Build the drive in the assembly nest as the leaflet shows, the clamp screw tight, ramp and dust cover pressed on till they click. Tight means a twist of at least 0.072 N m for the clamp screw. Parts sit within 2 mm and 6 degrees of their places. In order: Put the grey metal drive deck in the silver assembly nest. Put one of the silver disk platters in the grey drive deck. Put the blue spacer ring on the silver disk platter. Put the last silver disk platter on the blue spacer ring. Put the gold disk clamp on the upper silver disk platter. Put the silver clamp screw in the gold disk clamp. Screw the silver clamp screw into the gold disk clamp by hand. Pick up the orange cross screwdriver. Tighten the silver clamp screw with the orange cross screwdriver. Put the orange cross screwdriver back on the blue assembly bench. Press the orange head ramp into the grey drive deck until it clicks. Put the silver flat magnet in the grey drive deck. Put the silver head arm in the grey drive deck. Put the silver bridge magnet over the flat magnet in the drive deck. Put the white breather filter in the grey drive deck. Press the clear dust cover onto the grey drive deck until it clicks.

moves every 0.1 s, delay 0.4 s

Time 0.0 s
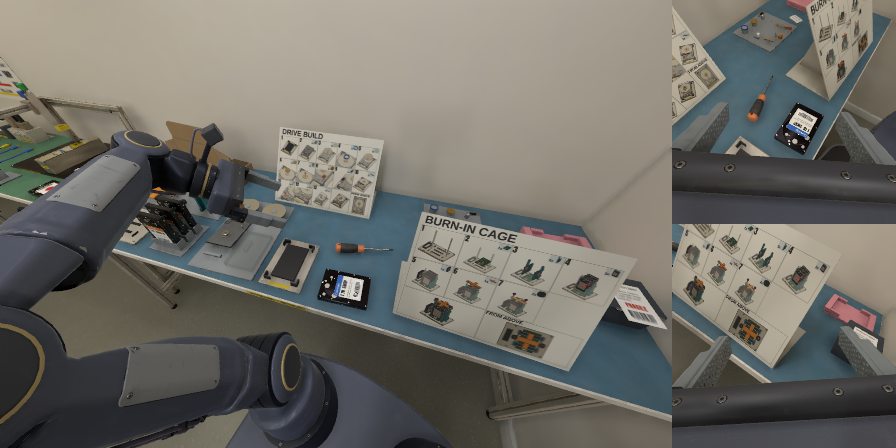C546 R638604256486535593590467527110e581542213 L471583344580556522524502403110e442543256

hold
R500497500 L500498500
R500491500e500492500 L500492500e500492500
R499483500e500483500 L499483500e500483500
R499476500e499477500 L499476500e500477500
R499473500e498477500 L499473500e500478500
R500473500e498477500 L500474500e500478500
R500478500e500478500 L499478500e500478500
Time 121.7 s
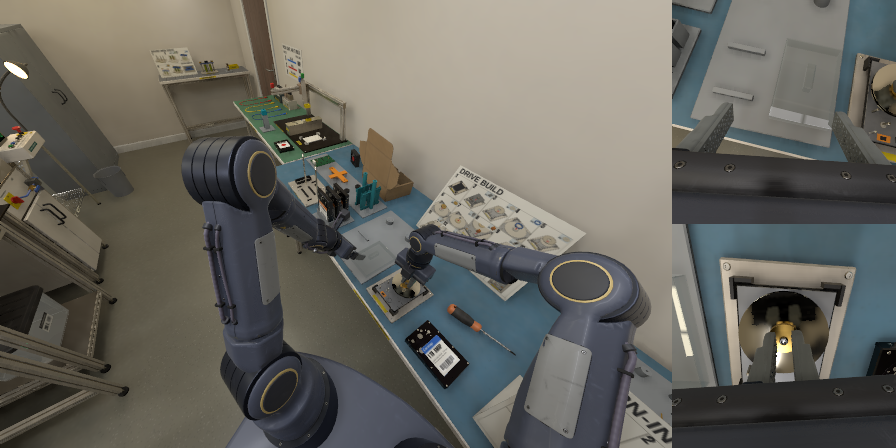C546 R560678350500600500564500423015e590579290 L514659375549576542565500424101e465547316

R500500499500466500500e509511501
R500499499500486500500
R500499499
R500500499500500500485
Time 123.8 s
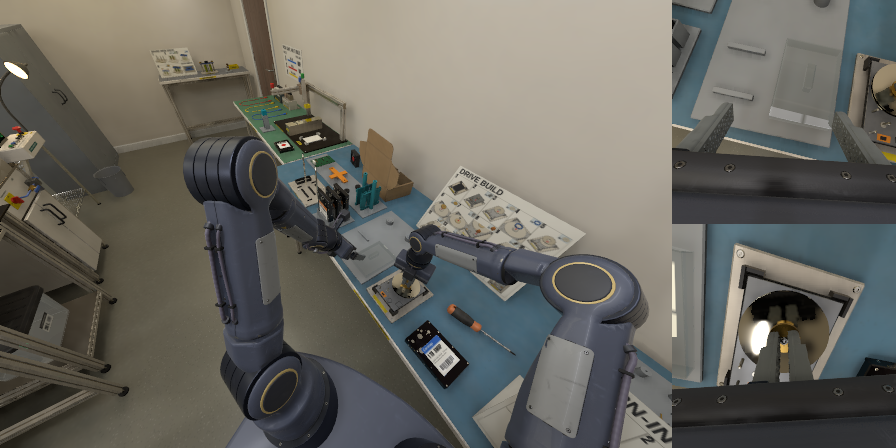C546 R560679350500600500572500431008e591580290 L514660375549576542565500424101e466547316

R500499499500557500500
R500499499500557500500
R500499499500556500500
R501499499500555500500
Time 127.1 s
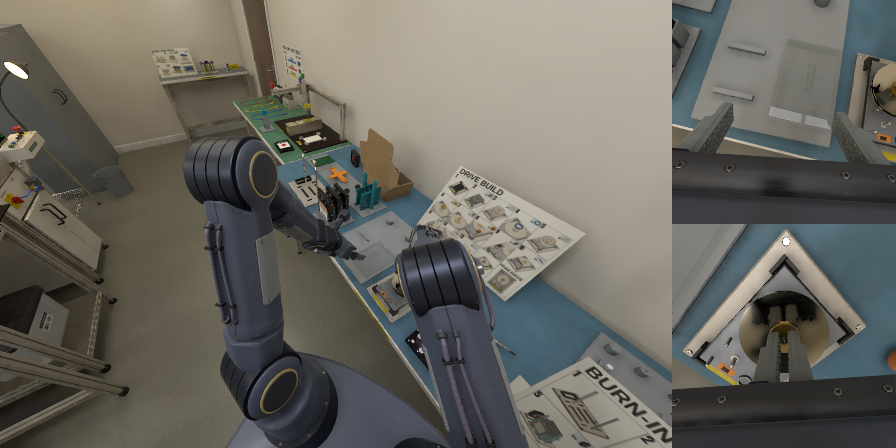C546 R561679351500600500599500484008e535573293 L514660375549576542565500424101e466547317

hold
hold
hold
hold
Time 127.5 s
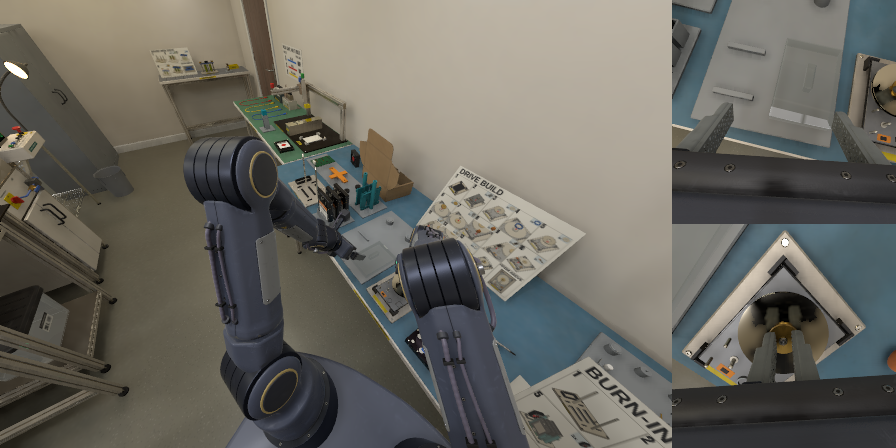C546 R561679351500600500599500484015e535573293 L514660375549576542565500424101e466547316

R500494498
R501489498500500500534
R506484495500497500500
R512482490500493500500
R522487484500488500500
R530493479501484500500
R534498476501481501500
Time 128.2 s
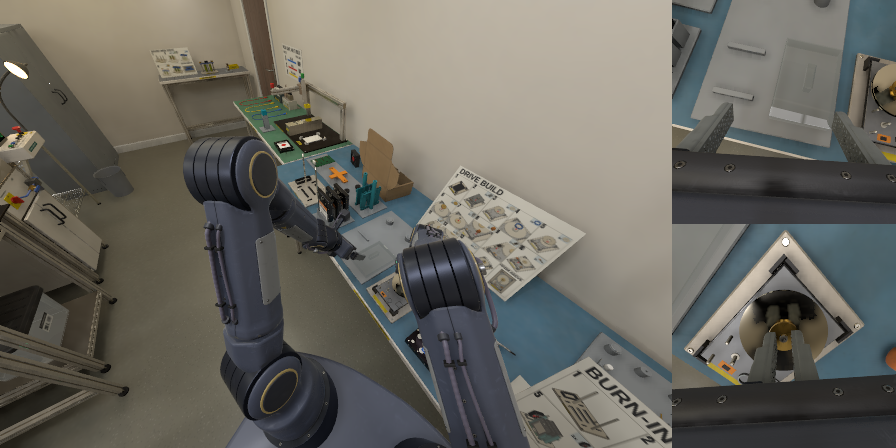C546 R561677350500600500599500484015e535572292 L514660375549576542565500424101e466547316

R534498475501480501500
R535498475501480500500
R534497475501481500500
R534497475501481500500
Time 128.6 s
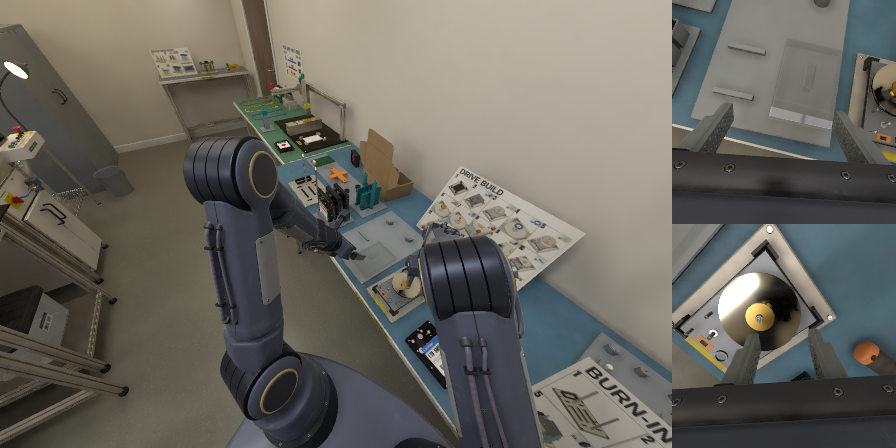C546 R569672345500600501600500500049e541566289 L514660375549576542565500424101e466547316

R534498475501481500500
R534498476501481500500
R534498475501481501500
R533498476501481501500
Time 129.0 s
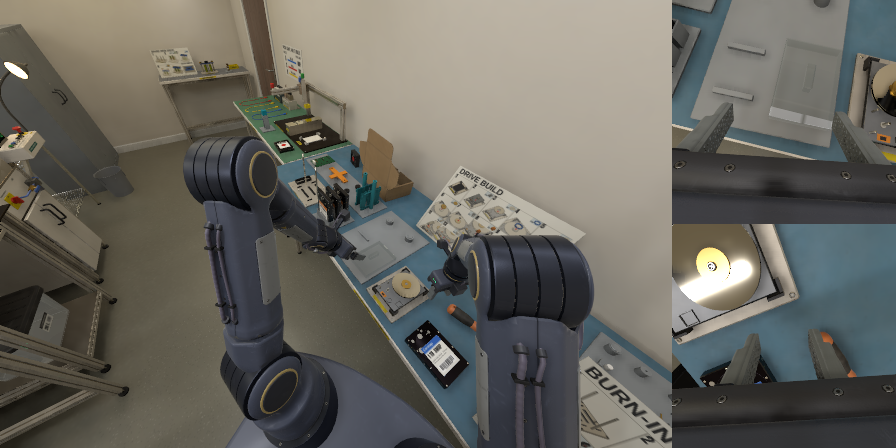C546 R583671335499600502596500527049e553560284 L514660375549576542565500424101e466547316

R531498477501482500500
R525498482500486500500
R518498486500490500500
R509498493500494500500
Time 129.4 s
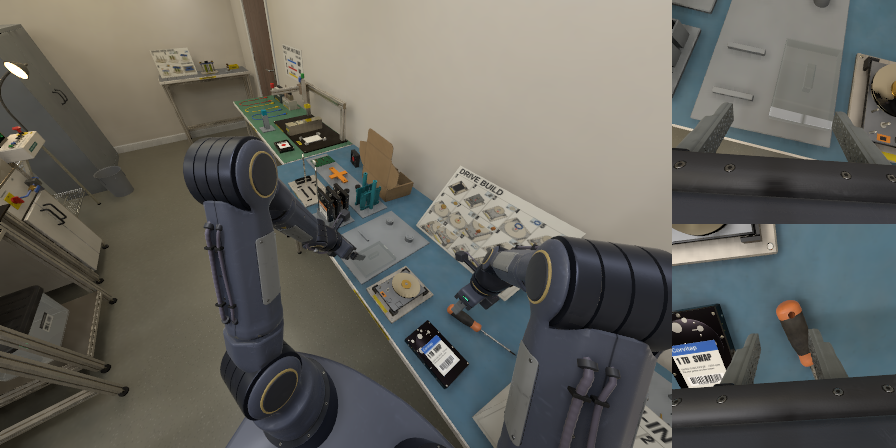C546 R596671325498600503585500552049e566556279 L514660375549576542565500424101e466547317

hold
R500500499
hold
R500502499
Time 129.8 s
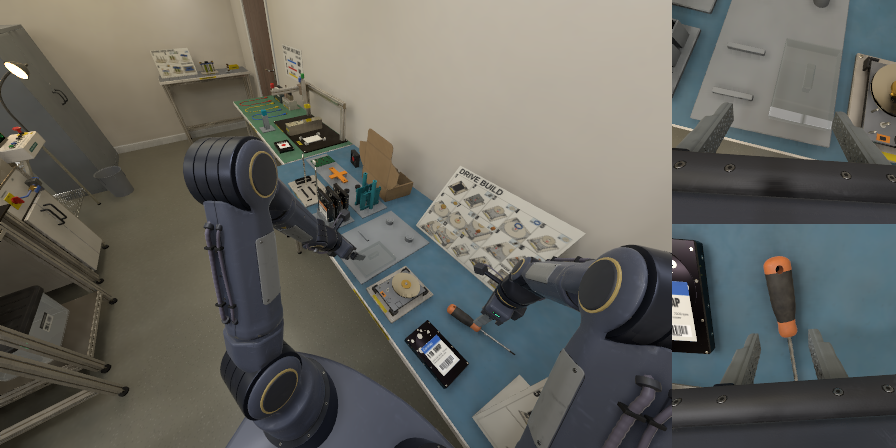C546 R607670318497600504572500569049e575554274 L514660375549576542565500424101e466547317

R499513500500499500500
R499525501500498500500
R499533502500498500500
R500534501501498500500
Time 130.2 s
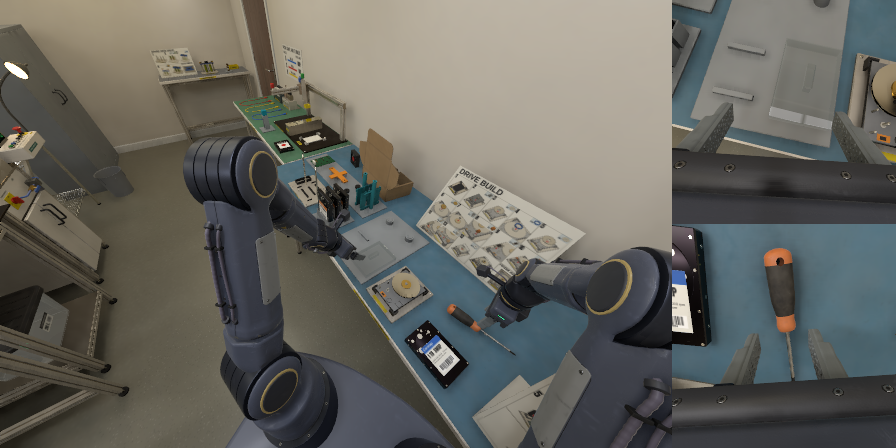C546 R608670318496600503571500571049e576554274 L514660375549576542565500424101e466547317

R499528500
R499519499
R500509500
R500503499
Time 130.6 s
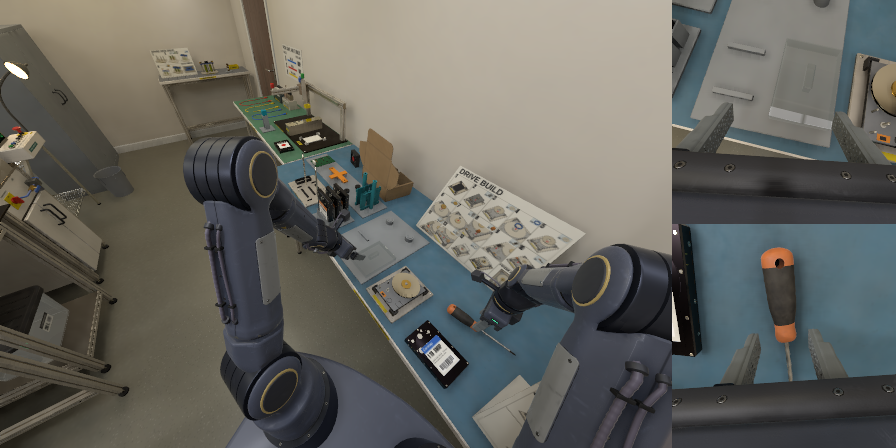C546 R608679318496600503569500572049e579559279 L514660375549576542565500424101e466547317

hold
R499499499500500500469
hold
R500499499
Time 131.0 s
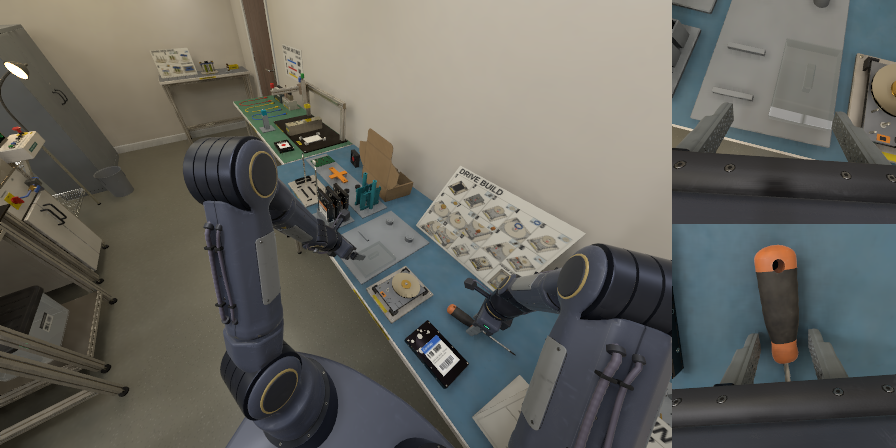C546 R607688318496600504569500573049e582564283 L514660375549576542565500424101e466547316

hold
hold
hold
hold
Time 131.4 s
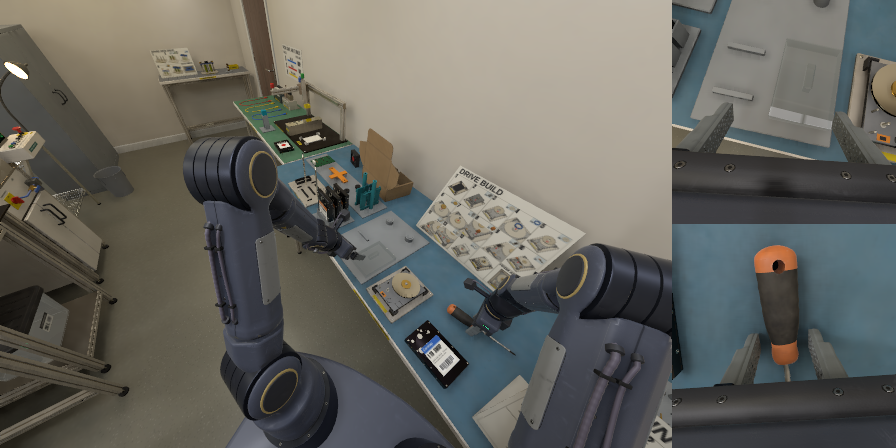C546 R607688319496600503569500573049e582564283 L514660375549576542565500424101e466547316

hold
R500497499
R500487499
R499475499
R499462499
R500453499
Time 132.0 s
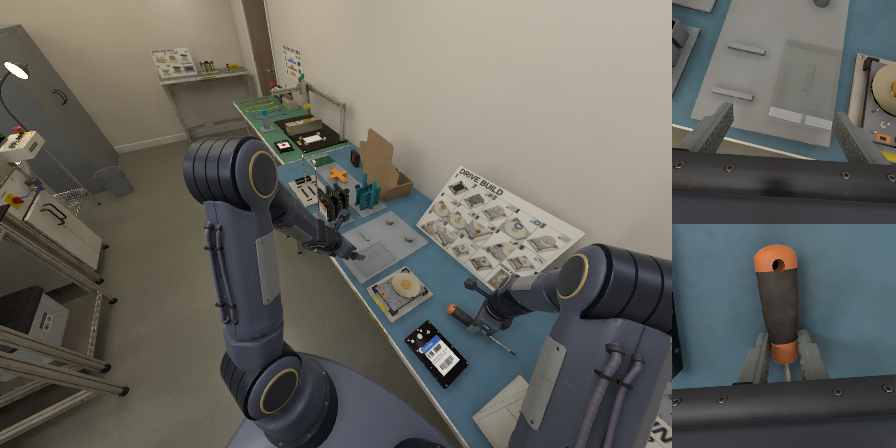C546 R608688318496600503569500573027e582564283 L514660375549576542565500424101e466547317

R500451500
R500454500
R499463499
R500474499
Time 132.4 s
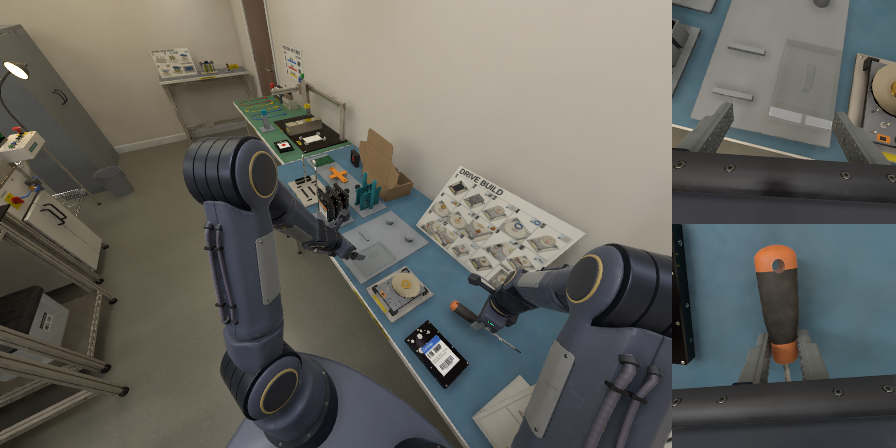C546 R607679318496600504569500573027e579559278 L514660375549576542565500424101e466547316

R500485499
hold
hold
hold
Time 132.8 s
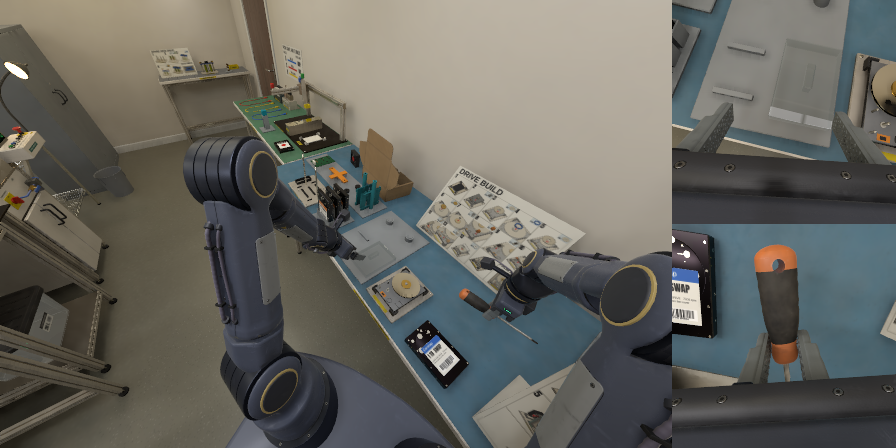C546 R608661319496600504569500573027e574551269 L514660375549576542565500424101e466547317

hold
hold
R499500499
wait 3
R493496504501496501500 L506496495500503497460
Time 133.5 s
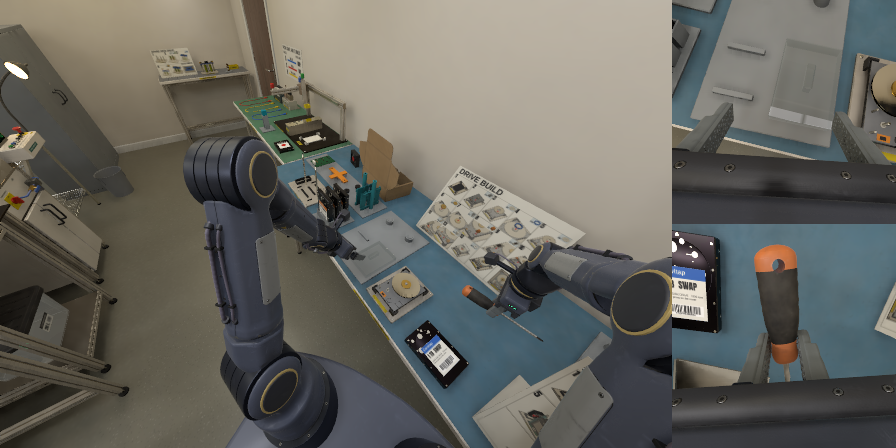C546 R608658319496600504569500573027e574550267 L514660375549576542565500424101e466547317

R485493510501492502500 L512492490501507494460
R477490516502487504500 L518488485502511492460
R473489520502485505500 L522487483503514491500
R472487521503484505500 L524486482503515489460
R471487521503483506500 L524485481503515489472
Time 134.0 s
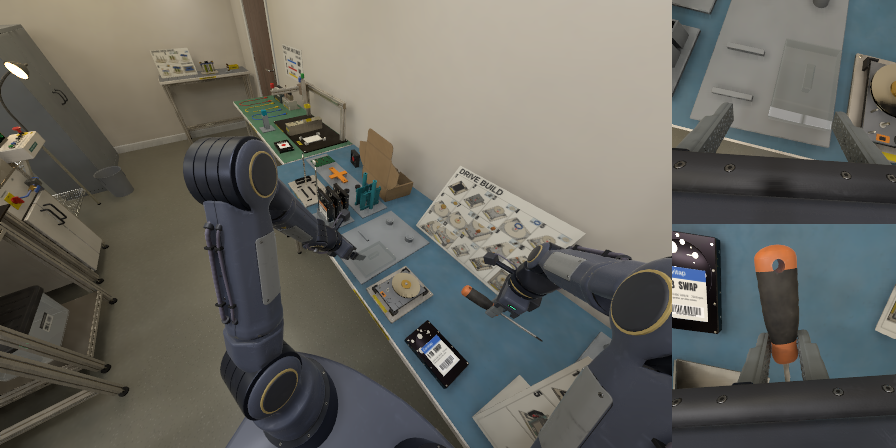C546 R607657319496600504567500574027e573549267 L515659375550576541564500423101e465547317

R470487521503483506500 L523484480503515489500
R471487521503483506500 L524484480503515489500
R471487520503484506500 L524485480503515489500
R474488518503485505500 L523485480503516489500
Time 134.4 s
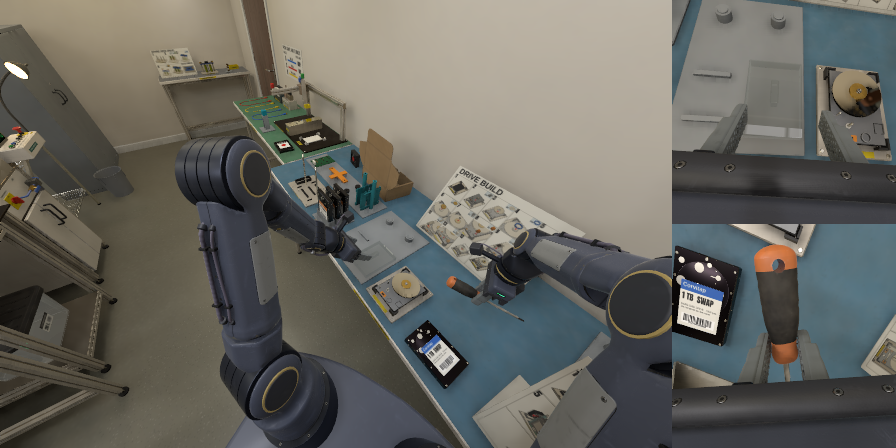C546 R597653327489599505551501586027e573550268 L523654369566567533549495413066e463547317

R480491514502488504500 L522485480503515489500
R485493510501492503500 L522485480503515489500
R492496505501496502500 L523484480503515488500
L522484480503515489500
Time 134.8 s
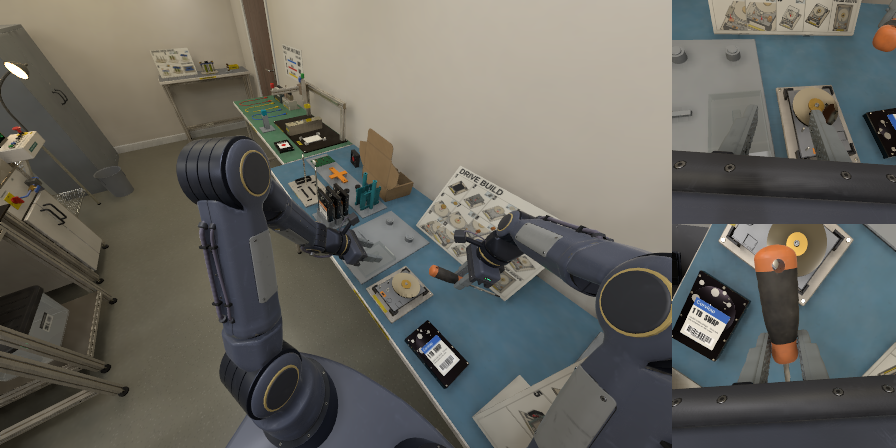C546 R585648336479598505529501596027e573551269 L533648361581555520528493404052e463548318

L521485480503514489500
L520486481503514490500
L515489485502511492500
L511491489501508494500
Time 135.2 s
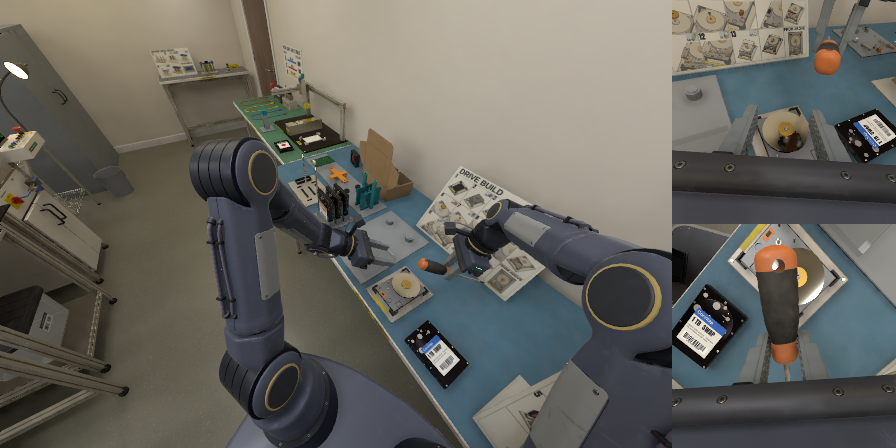C546 R578646341475597504517500599027e573552272 L541643354590543506509494401052e465550321

hold
L502498497500502499500
hold
hold
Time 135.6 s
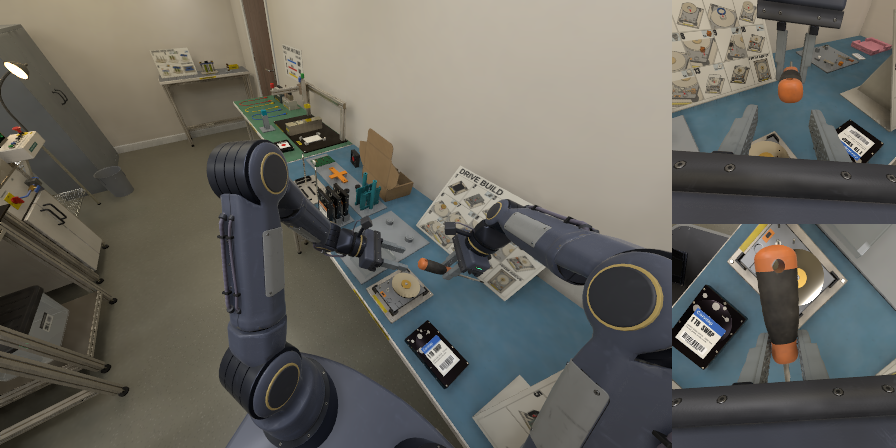C546 R578646341475597504516500599027e573552272 L550637346595528487487499401052e467552325

hold
hold
hold
hold
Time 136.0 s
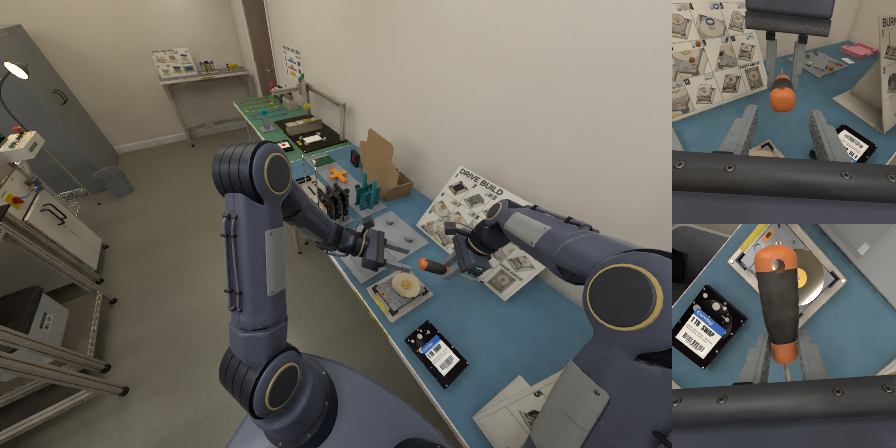C546 R578646341475597504517500599027e573552272 L551636345595526483483499401052e468553326

L501499499
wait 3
L511503497
L523506495
L531508493
L531509493
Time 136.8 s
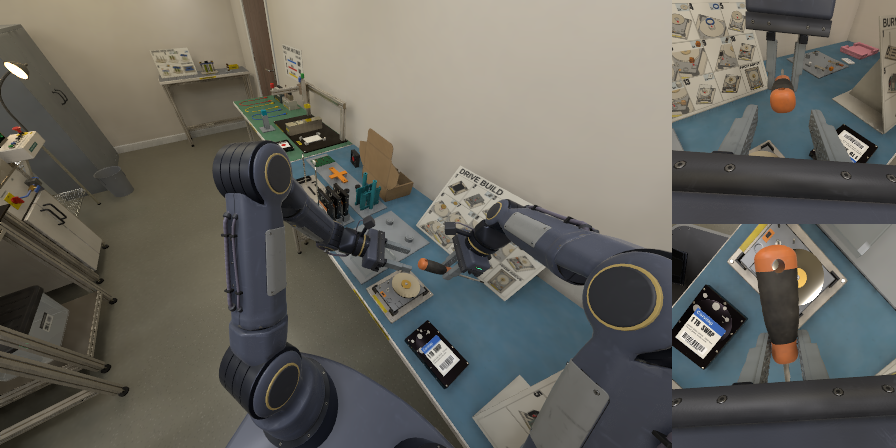C546 R578646341475597504517500599027e573552272 L552636345595526483483499401052e468553326

L528508494501499500500
L523506495
L514503496
hold
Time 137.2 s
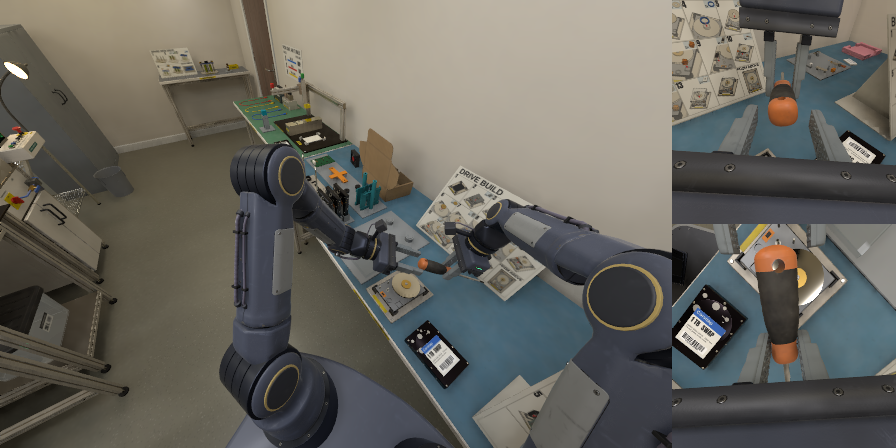C546 R578646341475597504517500599027e573552272 L561639343595526483483499401052e473555328

hold
L499499499500500499468
hold
L499500499500500500500
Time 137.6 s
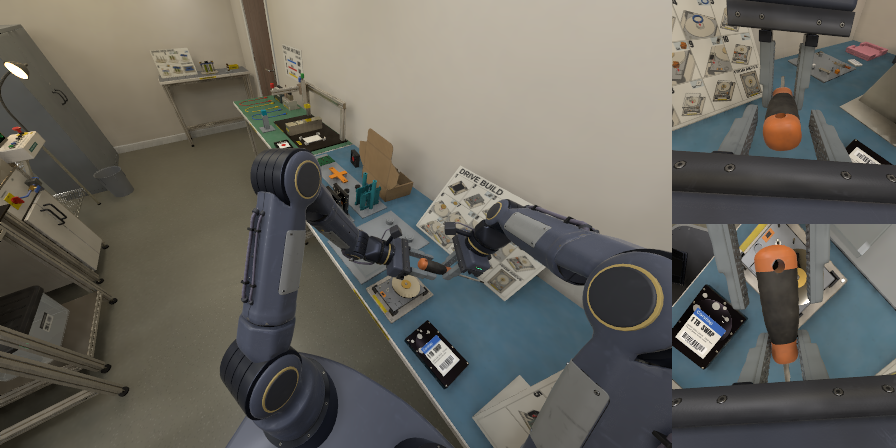C546 R578646341475597504517500599027e573552271 L569641342595526484483500401052e479558331

hold
L500499499
hold
hold
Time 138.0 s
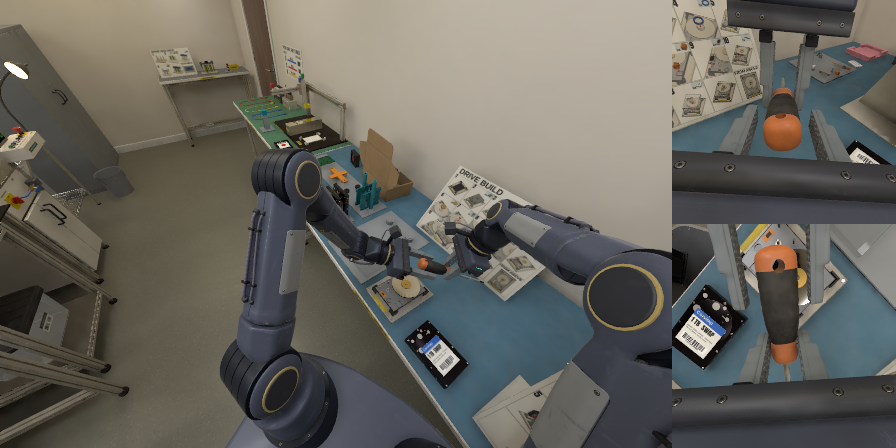C546 R578646341475597504517500599027e573552271 L569641342595525484484500401052e479558331

hold
hold
hold
hold
hold
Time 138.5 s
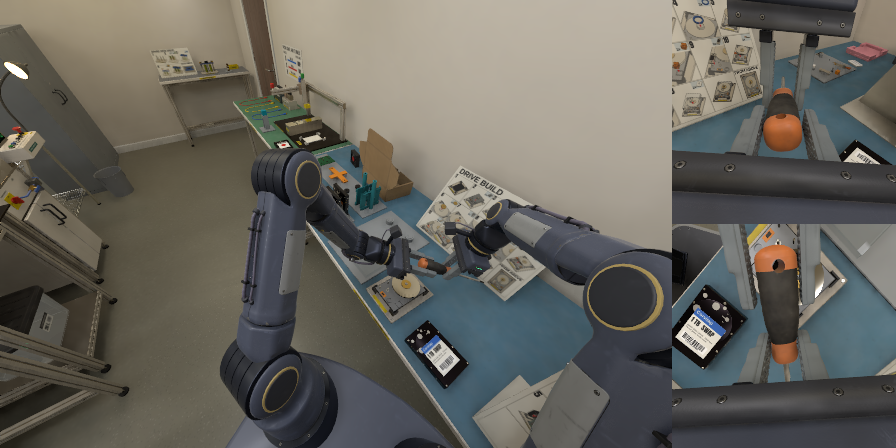C546 R578646341474597504516500599027e573552271 L569641342595526484484500401033e479558331

R500499499500500500521
hold
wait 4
R499500499
hold
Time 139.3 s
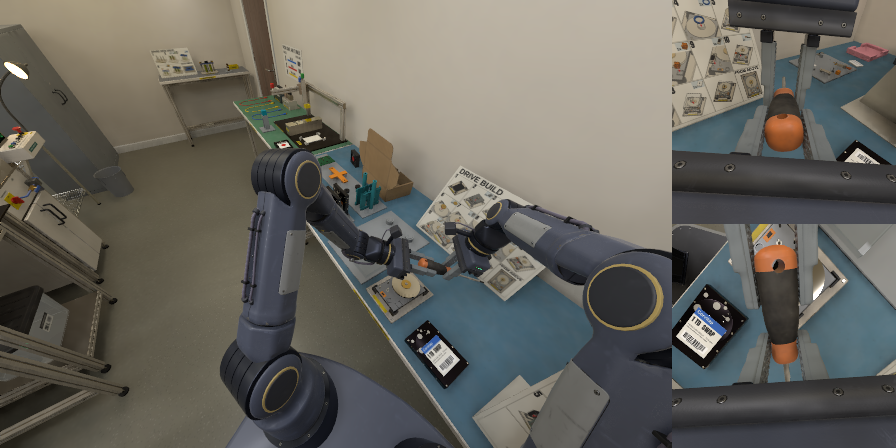C546 R578646341474597504516500599027e573552272 L569641342595526484484500401033e479558331

R501493498
R505482498
R510470495
R515463491
R522465483 L499499499500500502500
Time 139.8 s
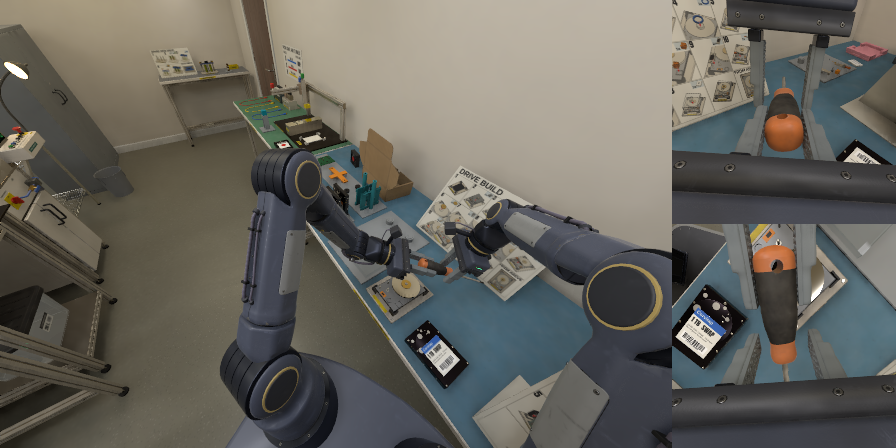C546 R578646341474597504516500599048e573552272 L569641342595526484484500401033e479558331

R529474473 L499498500500498506500
R532484466 L499497501500497512500
R534488463 L498496502500497516500
R534489464 L498495503500496517500
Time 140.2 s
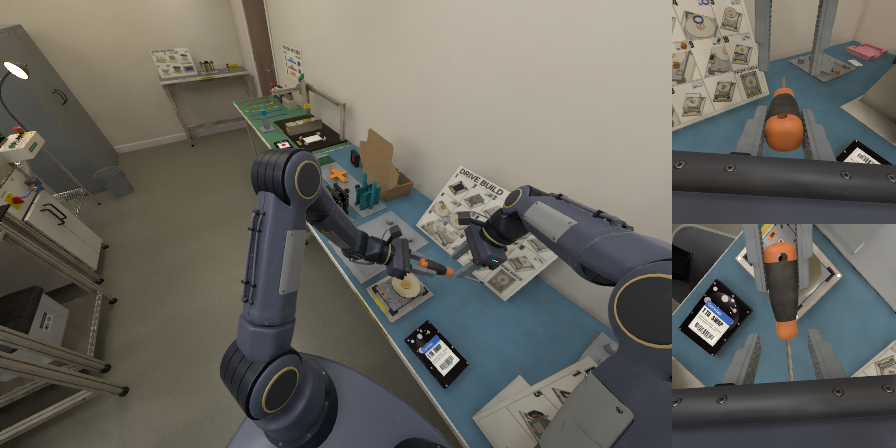C546 R583633338475597504516500599048e574550267 L569641342595526484484500401033e479558331

R533490465 L497495504500495518500
R528491470 L496496504500495518500
R520494477 L495495504500496518500
R512496485 L495495504499496519500
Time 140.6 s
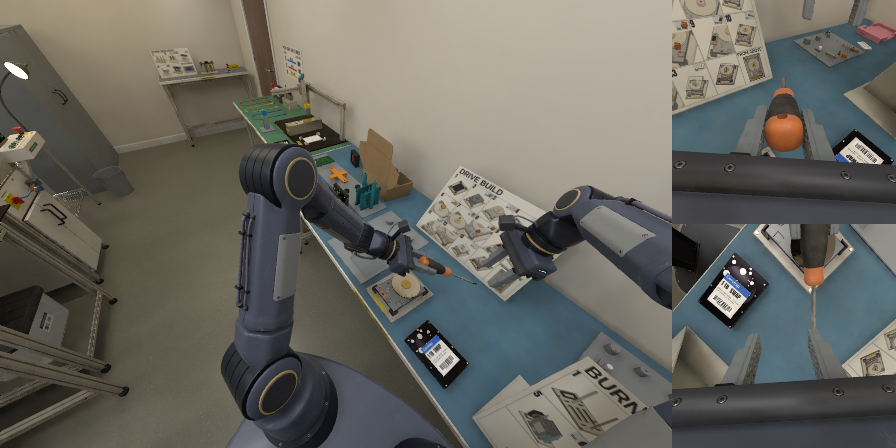C546 R596627325474597504516500599048e578546257 L569640343590542487487497401033e478553325

R505498493 L496495504499495519500
L495495504500495519500
L495495504500495518500
L494495504500495518500
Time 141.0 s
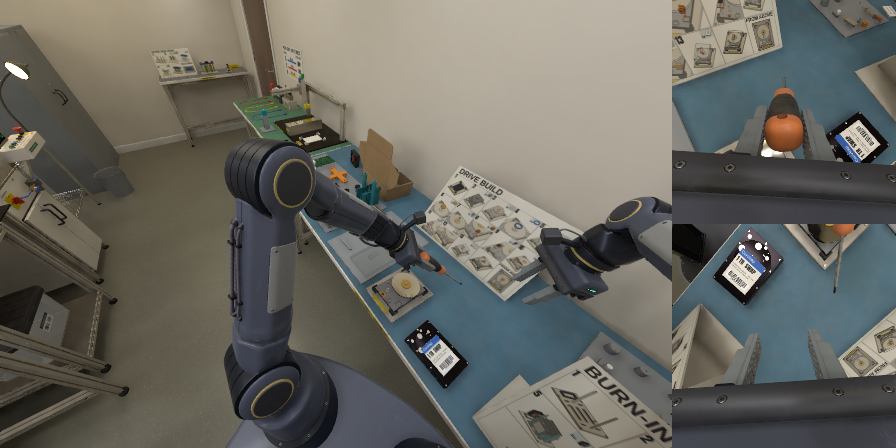C546 R606624315474597504516500599048e582544249 L567639345579561492494495400033e478547315

L494495503499495518500
L494494503499495518500
L494494503500495518500
L494494503500496519500
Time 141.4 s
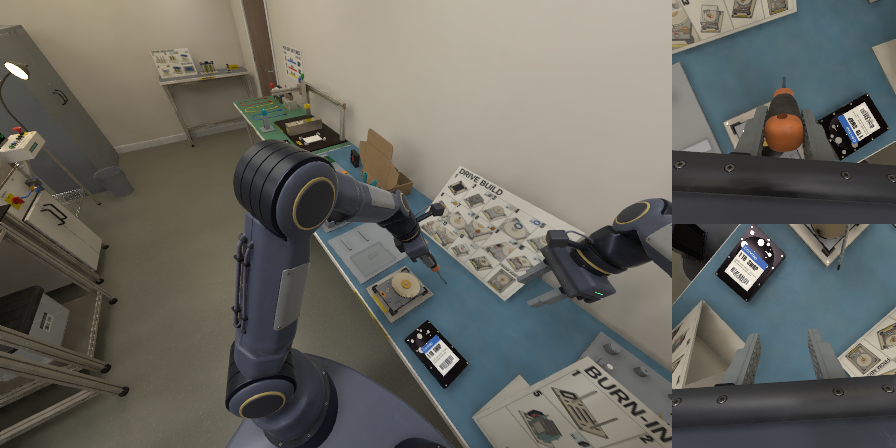C546 R608624314474597504516500599048e582544248 L565637347558582497503494400033e486544304

L494494503500496519500
L493493504500496518500
L493493503500495517500
L494494502500496515500
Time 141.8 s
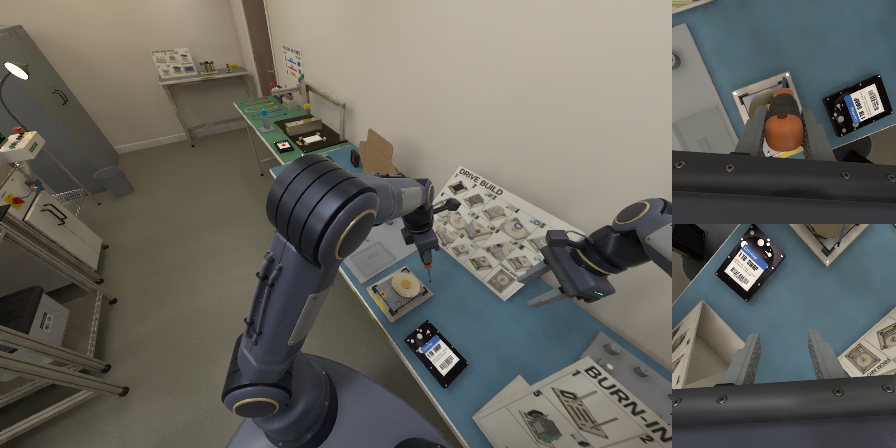C546 R607624314474597504516500599048e582544248 L563635349534594499511495401033e496544296

L495495501500497512500
L496497501500498507500
L497498500500499503500
L498499500
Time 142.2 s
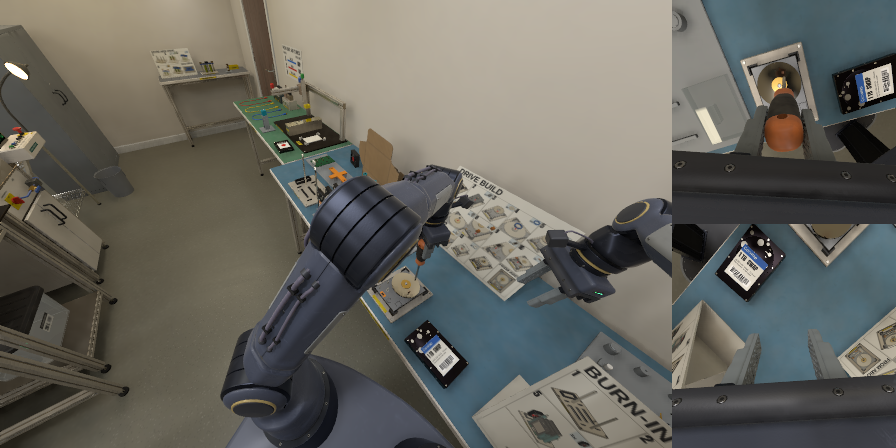C546 R607624314474597504516500599048e582544248 L561632350509600500518499402033e507549292

hold
hold
hold
hold
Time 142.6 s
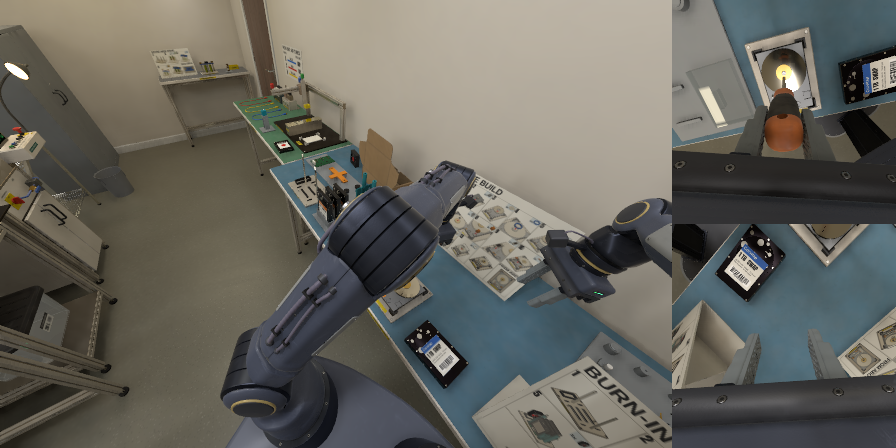C546 R607624314474597504516500599048e582544248 L560631351500600500520500402033e511551292

R498498500 L498500500
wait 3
L499505499
L499511499
L499514499
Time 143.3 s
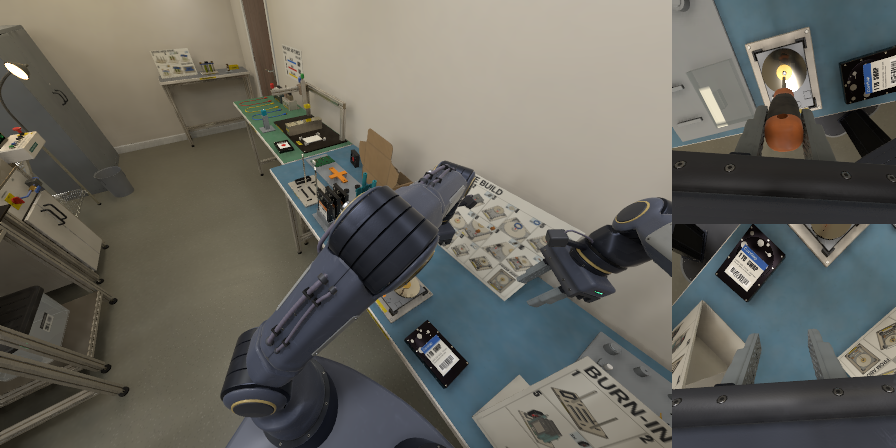C546 R607623314474597504516500599048e582544248 L560631351500600500520500402033e511551292

L499512499
L499509499
L499507499
L499505499
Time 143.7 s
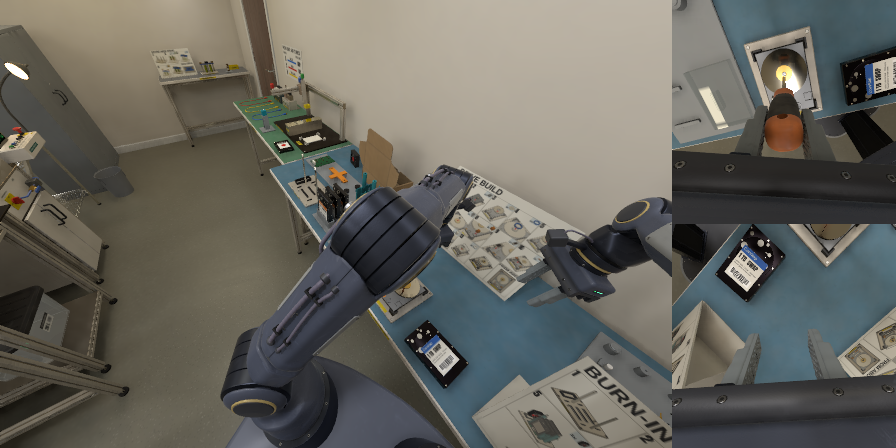C546 R607623314474597504516500599048e582544248 L560635351500600500520500402033e512552292

L499504499
L499504499
hold
L499504500
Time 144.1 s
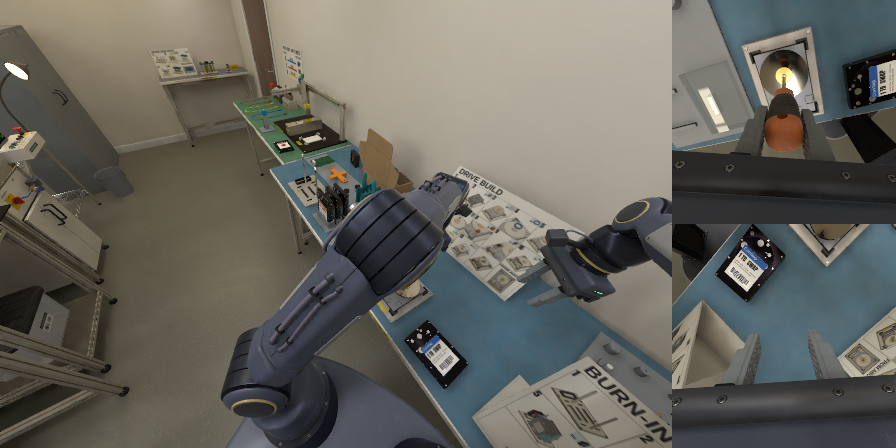C546 R607623314474597504516500599048e582544248 L560639351500600500520500402033e513553293

hold
L499504500500501500500
L499504499500507500500
L499504499500514500500
L498504499500518500500
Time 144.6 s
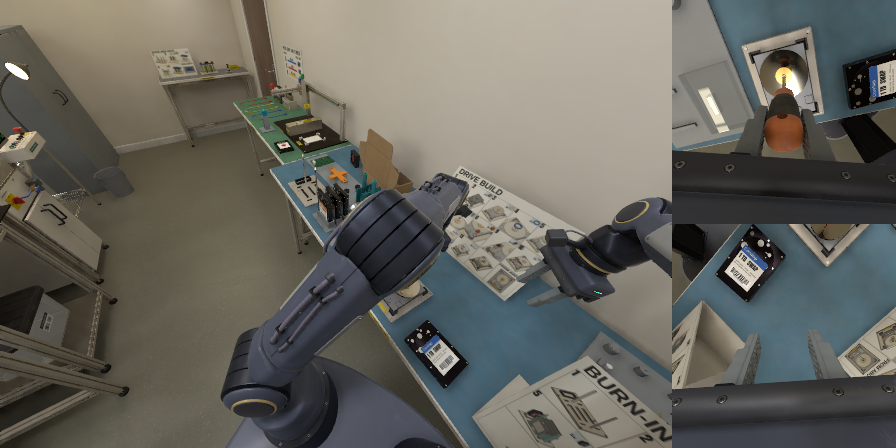C546 R607623314474597504516500599048e582544248 L560639351500600501520500402033e514553293

L498504500500519499500
L498504500500518499500
L499504500500518500500e499501504
L499503499500519500500e499501503
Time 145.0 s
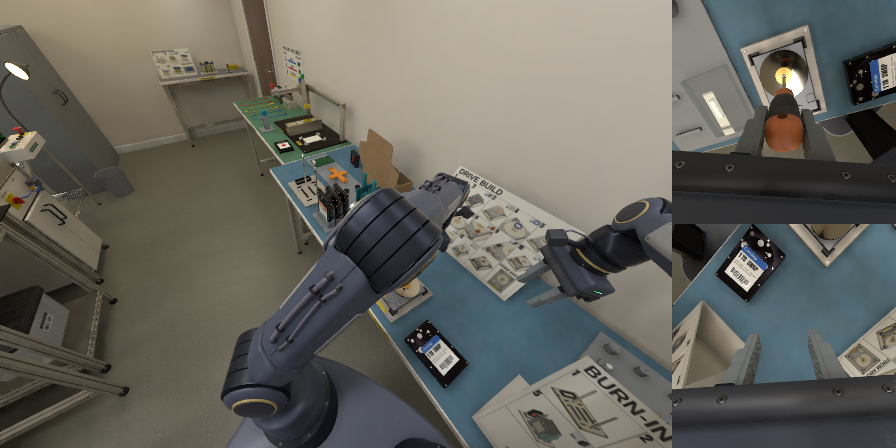C546 R607623314474597504516500599048e582544248 L560639351500600500511500401032e513553294

L498503499500519500500
L498503500500519500500
L498503500500519500500
L498503500500519500500
